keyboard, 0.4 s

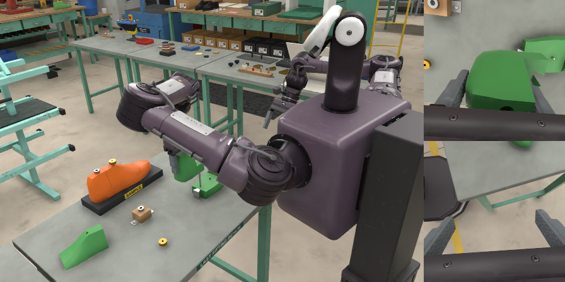R 229 662 1266, -38 87 -32, -64 0 77, 110. L -127 642 1008, 0 100 0, 60 0 80, 68. Base. Camera 820, -2 48 88, 100 5 0

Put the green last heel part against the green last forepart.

L> f30 x18
